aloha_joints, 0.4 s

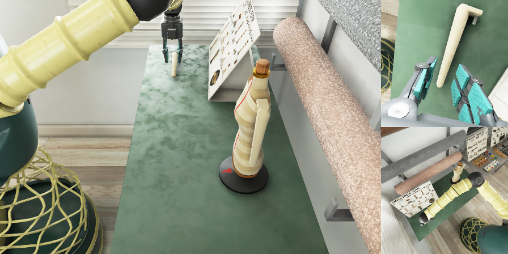R joints 119 6 60 89 122 68 0, 728 161 69, 0 0 -100, 93 -36 0, 38. Torso joints 407. Base. Camera 373 -929 698, 28 70 -66, 93 -36 1
[2.068, 0.110, 1.050, 1.554, 2.121, 1.180, -0.001, 0.34, 0.407, 0.000, 0.000, 0.000]

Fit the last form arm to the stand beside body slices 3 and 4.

[2.051, 0.107, 1.039, 1.558, 2.104, 1.158, 0.005, 0.34, 0.407, 0.000, 0.000, 0.000]
